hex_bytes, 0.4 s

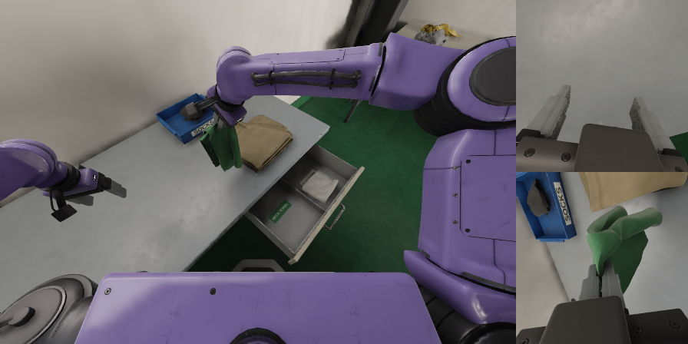R -115 356 402, -37 87 34, 64 50 -59, 8. L -452 468 215, -5 99 13, 96 1 29, 80. Base. Head 0 57. Camera 1453, 0 84 54, 100 0 0

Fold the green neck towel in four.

7B576B977A1F8027FEF4780080080080080080023F800800800800800
